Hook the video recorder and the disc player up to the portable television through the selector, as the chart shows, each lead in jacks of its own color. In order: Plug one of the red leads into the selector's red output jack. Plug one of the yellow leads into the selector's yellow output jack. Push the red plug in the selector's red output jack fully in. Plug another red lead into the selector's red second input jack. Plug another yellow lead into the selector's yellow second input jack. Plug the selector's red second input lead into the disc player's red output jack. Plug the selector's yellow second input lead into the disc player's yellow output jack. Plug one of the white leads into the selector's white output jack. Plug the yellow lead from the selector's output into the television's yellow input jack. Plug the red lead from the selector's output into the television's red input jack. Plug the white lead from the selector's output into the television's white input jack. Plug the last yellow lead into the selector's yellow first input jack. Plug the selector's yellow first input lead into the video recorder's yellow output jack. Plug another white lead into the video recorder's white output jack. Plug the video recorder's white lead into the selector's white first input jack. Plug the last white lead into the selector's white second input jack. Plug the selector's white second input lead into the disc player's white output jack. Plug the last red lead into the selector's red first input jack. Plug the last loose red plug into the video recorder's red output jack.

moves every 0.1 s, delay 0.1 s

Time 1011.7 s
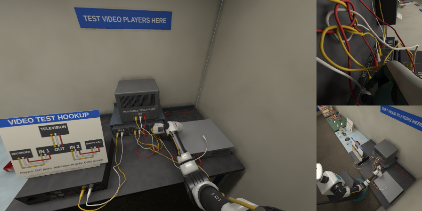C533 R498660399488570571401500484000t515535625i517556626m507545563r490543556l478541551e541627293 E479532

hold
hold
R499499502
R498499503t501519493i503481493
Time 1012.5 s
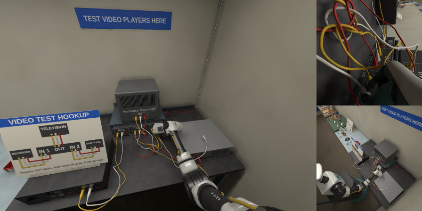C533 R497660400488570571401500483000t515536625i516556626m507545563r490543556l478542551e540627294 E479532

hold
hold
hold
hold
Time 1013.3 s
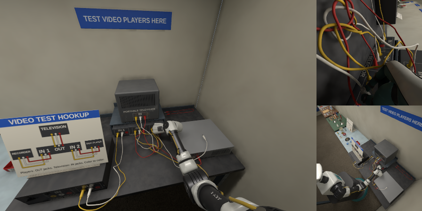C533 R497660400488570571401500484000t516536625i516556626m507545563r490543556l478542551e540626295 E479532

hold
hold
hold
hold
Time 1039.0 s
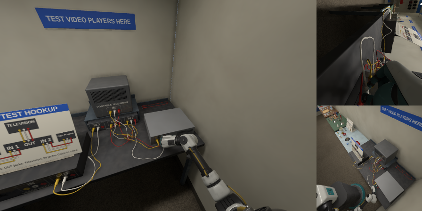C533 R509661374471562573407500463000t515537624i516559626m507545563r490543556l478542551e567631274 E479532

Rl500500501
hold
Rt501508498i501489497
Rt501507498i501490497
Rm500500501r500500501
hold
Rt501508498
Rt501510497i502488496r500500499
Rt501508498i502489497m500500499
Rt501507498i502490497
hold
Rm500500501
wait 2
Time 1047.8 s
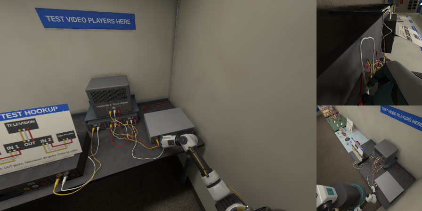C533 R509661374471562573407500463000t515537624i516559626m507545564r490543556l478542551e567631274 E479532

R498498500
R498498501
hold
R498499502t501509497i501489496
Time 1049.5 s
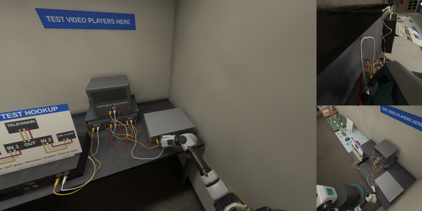C533 R508661375471562573407500463000t517537624i516558625m507545563r490543556l478542551e566632275 E479532

hold
Rt499517494
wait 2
R499498501
R499498500
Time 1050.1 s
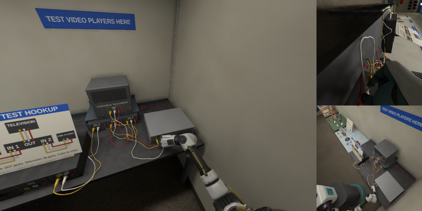C533 R508661375471562573407500463000t517537624i516558625m507545563r490543556l478542551e566632275 E479532

R499499499
R500499498
R500498497
R500498496t499512496i502488496
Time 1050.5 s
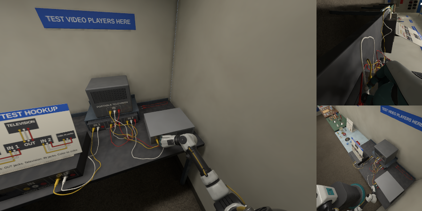C533 R508661374471562573407500463000t516537624i516558625m507545563r490543556l478542551e567632274 E479532

Rt499510497i502489497
Rt499512496i502487496
R500498497t501514495i503485495
Rt501516495i503484494
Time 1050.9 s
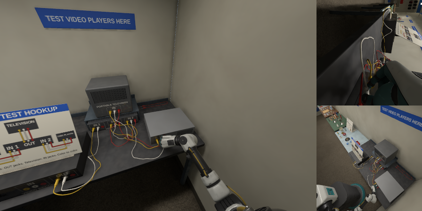C534 R508661373471562573407500463000t514536624i516559626m507545563r490543556l478542551e567632273 E479532

Rt502517494i503482493
hold
hold
hold
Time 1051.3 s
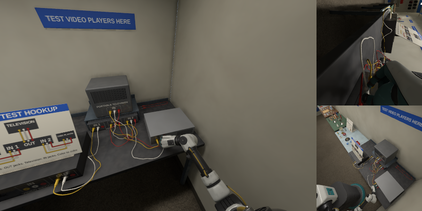C534 R508661373471562573407500463000t514537624i516559626m507545563r490543556l478542551e567632273 E479532

R500498496
hold
R501499496
hold
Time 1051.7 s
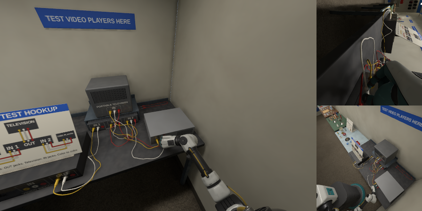C534 R509661373471562573407500463000t514537624i516559626m507545563r490543556l478542551e567632273 E479532

hold
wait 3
R500498497
R500498496
R500498496
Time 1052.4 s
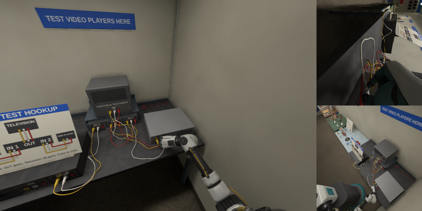C534 R509661373471562573407500463000t514537624i516559626m507545563r490543556l478542551e568631273 E479532

R499498499
R496498510t503514495i502485494
R492499519t502509497i501490497r500501500
Rt501508497i501491497
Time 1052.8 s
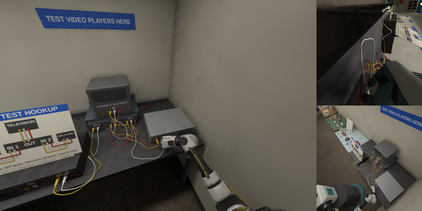C533 R508661374471562573407500463000t515537624i516558626m507545563r490543556l478542551e567632274 E479532

R497498507t500509497i502489496
R500499501t499511496i502486495
Rt500513496i503485495
Rt500515495i503483494
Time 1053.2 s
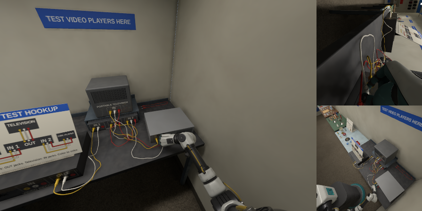C533 R507661377470562573407500463000t516537624i516559626m507545563r490543556l478542550e564631277 E479532

Rt500516494i503482493
Ri503481493
Ri503482493
hold
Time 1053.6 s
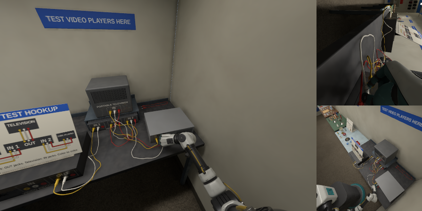C533 R507661377470562573407500463000t516538624i516559626m507545563r490543556l478542550e564632277 E479532

hold
Rt500508497i501491497
R500498500t501500500i501500500
Rt500498500i500502500
Rt500496500i500504500
Rt499493500i499505499m500500502r500499502l500499501
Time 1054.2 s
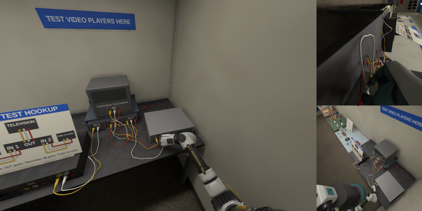C533 R507661377471562573407500463002t516537624i516562626m507545563r490543556l478542550e565631276 E479532

R499499499m500497504r500498506l501497503
Rt499494501i499501500m500500505r500499504l501499504
Rt499494501m500500506r500497504l500500505
Rm500500502r500498504l501499505
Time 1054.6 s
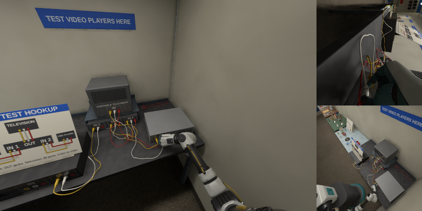C533 R507661377471562573407500463008t515532624i515566625m507543567r490542560l478540553e564632276 E479532

Rt500495501i500499500m500500502r500499505
Rt501495501m500500502l501499503
R501498498t501495501
R501497497t501495501m499500502
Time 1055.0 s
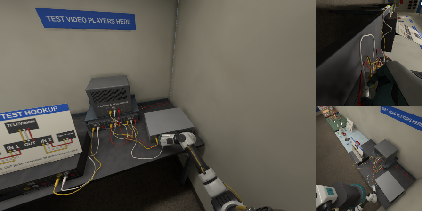C533 R507661377471562573407500463010t514530624i515565626m507544570r490540565l479539559e565632276 E479532

R501496495m499500502
R501496495m500500502
R501496496m500500502
Rt502496500
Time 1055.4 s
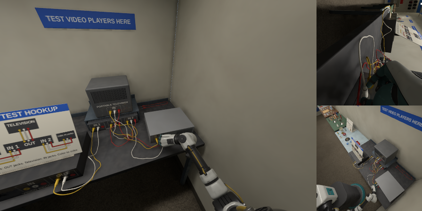C533 R508660375471562573407500463011t514529625i515565626m506543573r490540566l479539560e566631275 E479532

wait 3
Rl501499501
Rl501500503
Rl499500503
Rl499500504
Rl499500504
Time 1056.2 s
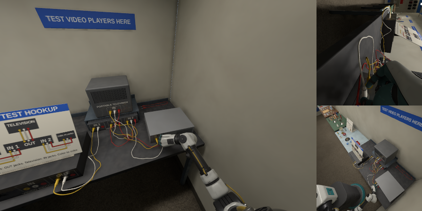C533 R508660375471562573407500463011t515528624i515565626m506543574r490540566l479538562e566631275 E479532

Rl499501504
Rl499501504
Rl499501504
Rl500501504
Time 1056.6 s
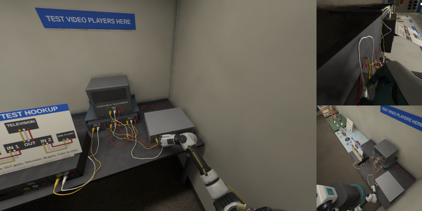C533 R508660375471562573407500463011t515528624i515565626m506543574r490540566l477539567e566631275 E479532

Rl500501504
Rl500502504
Rl500502504
Rl500502504
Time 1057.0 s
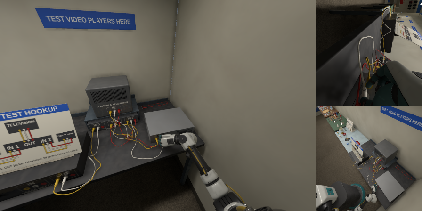C533 R508660375471562573407500463011t515528624i515565626m506543574r490540566l477540572e566631275 E479532

Rt501503501l502498500
Rt502505501l501502503
Rl501502503
Rt501502500l500502504
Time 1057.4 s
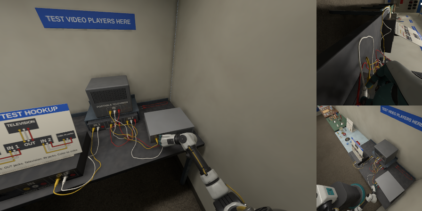C533 R508660375471562573407500463009t516531625i515565626m506543574r490540566l477540575e566631275 E479532

Rt500499500l500503503
Rt500497500l500503503
Rl500503503
Rl500503503
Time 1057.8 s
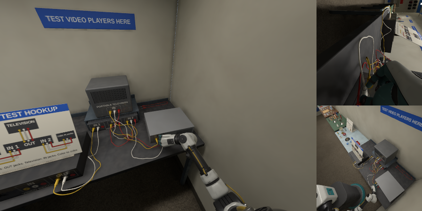C533 R508660375471562573407500463008t517532625i515565626m506543574r490540566l477544580e566631275 E479532

Rt500499500l500503503
Rl500503503
Rl501503503
Rt499499500l501504503
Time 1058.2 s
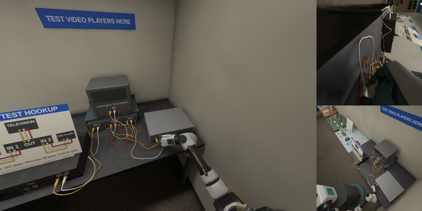C533 R508660375471562573407500463009t517530625i515565626m506543574r490540566l476548584e566631275 E479532

Rt499499499l501504503
Rl501504503
R499498499l501504503
R498497499l501504503
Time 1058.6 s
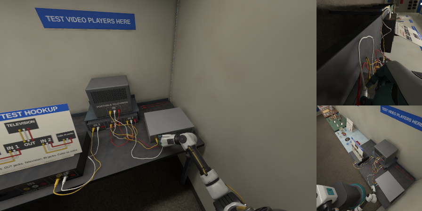C533 R508660375471562573407500463010t516530624i515565626m506543574r490540566l476552587e566631275 E479532

Rt500500501l501504503
Rl501505502
Rl501505502
Rl501505502
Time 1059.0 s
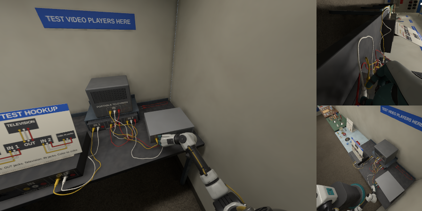C533 R508659375471562573407500463010t516530625i515565626m506543574r490540566l476556591e566632275 E479532

Rl501505502
Rl501498501
Rl501498501
hold
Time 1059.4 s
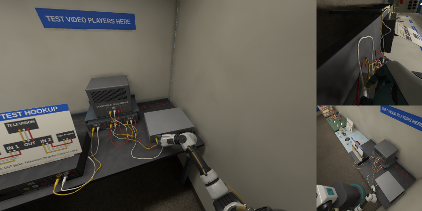C533 R508659375471562573407500463010t516530625i515565626m506543574r490540566l475561594e566632275 E479532

Rl501505502
hold
Rl501505502
Rl500505501
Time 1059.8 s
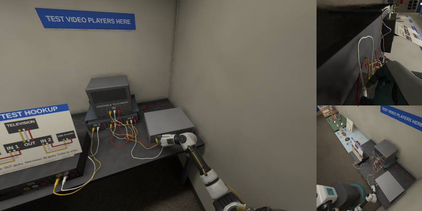C533 R508659375471562573407500463010t516530625i515565626m506543574r490540566l476563596e566632275 E479532

Rl500505501
Rl500505501
hold
Rl500502501
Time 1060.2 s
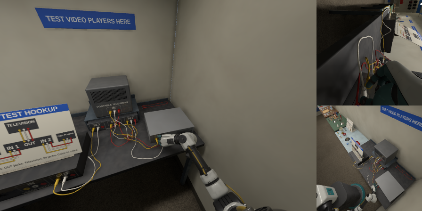C533 R508659375471562573407500463010t516530625i515565626m506543574r490540566l475569597e566632275 E479532

Rl500502501
hold
Rl500501501
Rl500501501
Rl500501501
Rl500502501
hold
Rl500502501
hold
hold
Rl500502501
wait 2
Rl500502501
hold
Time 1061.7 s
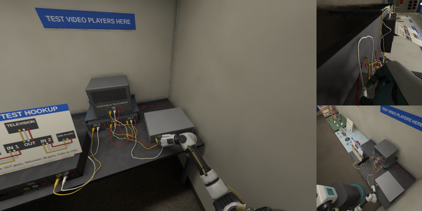C533 R508659375471562573407500463010t516530625i515565626m506543574r490540566l475578602e566632275 E479532

hold
Rl500502501
hold
Rl500502501
Rl500502500
Rl500502500
Rl500502500
hold
Rl500501501
Rl500501501
Rl500502500
Rl500503500
hold
hold
Rl500502500
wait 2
Rl499502500
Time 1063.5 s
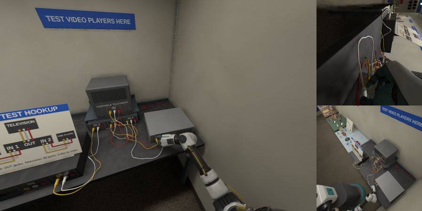C533 R508659375471562573407500463010t516530625i515565626m506543574r490540566l474589605e566632275 E479532

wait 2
Rl500501500
hold
Rl500501500
Rl500501500
hold
Rl500501500
hold
Rt500503500i502498500l500498502
Rl501498501
Rl501501500
Ri502500500l500503499
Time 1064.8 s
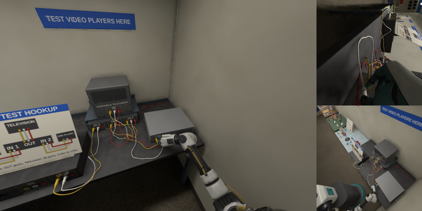C533 R508659375471562573407500463006t516533625i517564626m506543574r490540566l474591606e566632275 E479532

Rl500502500
Ri502500500l500501500
Ri502500500l500501500
Rl500502500
hold
Rl499502500
Rl499503499
Rl499503499
Rl500503499
hold
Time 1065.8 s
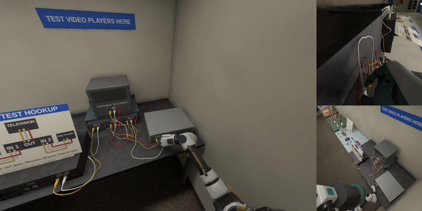C533 R508659375471562573407500463006t516533625i521564626m506543574r490540566l473598604e566632275 E479532

Rl500502500
R500498499499500501500l499502499
R500498499497501503500l499503499
R500497499495502505500l499504498
R500498499495502505500
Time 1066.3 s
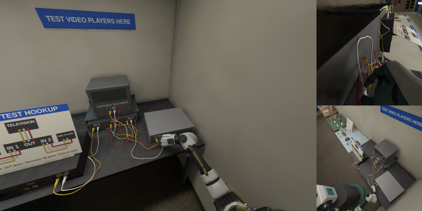C533 R508659375470563572407496464006t516533625i521564626m506543574r490540566l472603603e567631275 E479532

R500498500494502506500l499503498
R500498500494502506500
R500497500494502506500l500501500
R499498500493501505500
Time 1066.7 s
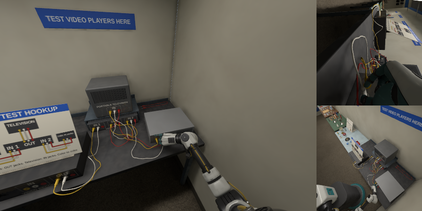C533 R508659375466566567407486467006t516533625i521564626m506543574r490540566l471606601e568630276 E479532

R499498500493501504500
R500498500492500504500l500502499
R500497500492500503500
R500497501491500502500
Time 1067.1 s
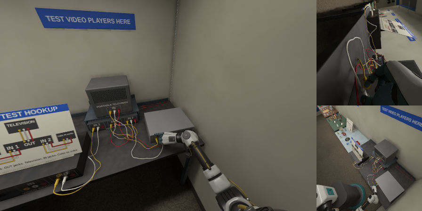C533 R508659375463571560407477470006t516533625i521564626m506543574r490540566l471607601e569629278 E479532

R499497501491499501500
R500498501491499500500
R499498501492498499500
R499499501492498499500
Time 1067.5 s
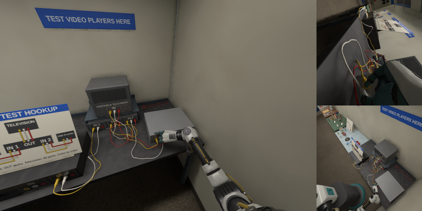C534 R508659375461577551408472472006t516533625i521564626m506543574r490540566l471608600e568627282 E479532

R499498501493498499500
R500498500495499498500
R499498500496499498500
hold
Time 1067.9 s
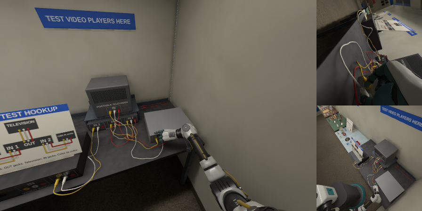C534 R508659375462582543408472473006t516533625i521564626m506543574r490540566l471608600e566626286 E479532

R499498500
hold
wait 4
R500499498500502500500
R499499498501504500500
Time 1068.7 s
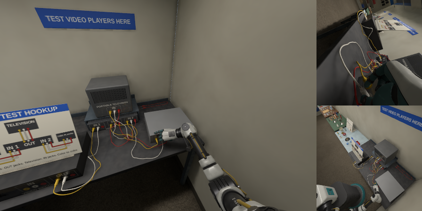C534 R508659375462582542408472473006t516533625i521564626m506543574r490540566l471608600e565626287 E479532

R499499498501505500500
R498499499502506500500
R499499499502506501500
R499500498501506501500
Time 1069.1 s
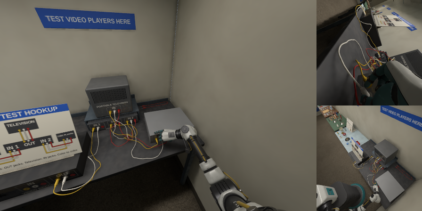C534 R507660375465582546406472479006t516533625i521564626m506543574r490540566l471608600e565627285 E479532

R499499498501506500500
R498499498501505500500
R499498499501503500500
R499499499501502500500
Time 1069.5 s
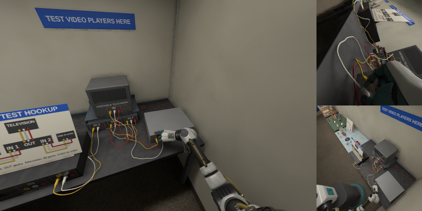C533 R507660375468581549405471486006t516533625i521564626m506543574r490540566l471608600e566629281 E479532

hold
hold
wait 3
Rm499499496r500500496l500496503
Rl499496503
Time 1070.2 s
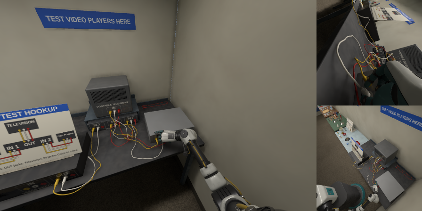C534 R507660375469581550405472487006t516533625i521564626m506543574r490540566l471607600e566629280 E479532

Rm500499496r500499497l499496502
Rm500500496r500499498l500496502
Rm500499496r500499498l501495503
Rm500499497r500499498l501494503
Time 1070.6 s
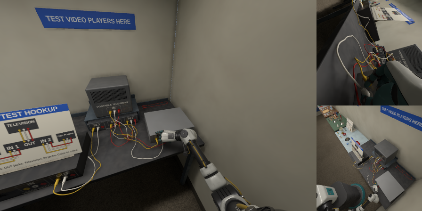C534 R507660375469581550405472487006t516533625i521564626m505542568r490539561l471599605e566629280 E479532

Rm500498497r500499498l501495502
hold
hold
R499498500l501498501
R499499501
